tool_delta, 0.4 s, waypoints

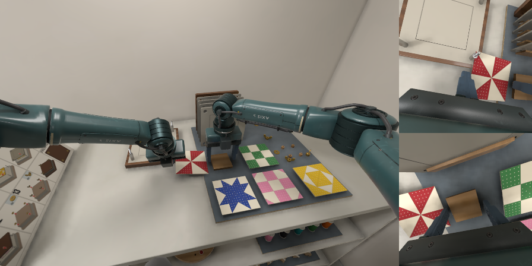R 80 460 451, 2 100 0, 99 -2 11, 80. L -100 453 426, 0 90 43, 99 -5 11, 0. Base. Head -12 38. Camera 494, 0 61 79, 100 0 0

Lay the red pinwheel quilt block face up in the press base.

R500499507 L497500505 B500500500 E500500
